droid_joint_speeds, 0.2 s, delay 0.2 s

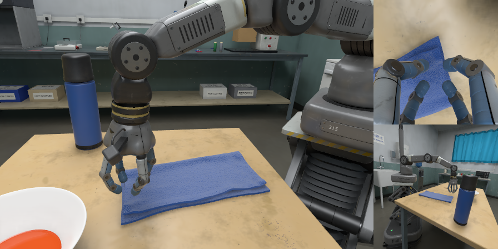R joints 32 75 38 -1 62 69, 492 -296 70, 7 -6 -100, -19 -98 4, 28, tips 0 -20 123, 21 0 123, 0 21 123, -21 0 123. Torso joints 203. Camera 713 -5 337, -74 -55 -39, -60 80 2

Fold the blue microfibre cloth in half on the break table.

[0.01, 0.00, -0.04, 0.00, 0.06, 0.68, 0.78, 0.000, 0.000, 0.000, 0.000, 0.000, 0.000, 0.000, 0.000, 0.000, 0.000, 0.000, 0.000, 0.000]
